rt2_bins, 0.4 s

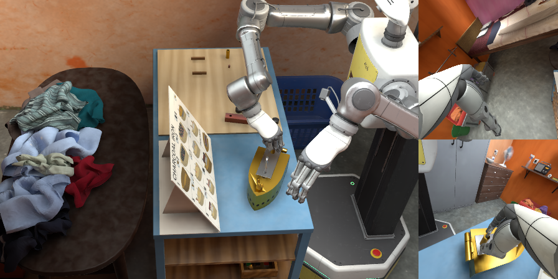R 435 165 132, -24 -10 -97, -54 84 4, 15, tips 15 28 134, 16 73 135, 7 46 74, -11 44 67. L 460 603 467, 0 0 -100, -77 -64 0, 104, tips 9 10 133, 25 -112 135, 7 -113 135, -11 -113 131. Base. Camera 797 1433 1446, -8 -70 -71, -100 8 3

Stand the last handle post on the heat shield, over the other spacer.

0 128 128 136 128 128 128 221 128 129 128 128 128 128 128 127 130 128 128 130 128 128 128 128 128 128 0 128 128 128 128 128 128 128 128 128 128 128 128 128 128 128
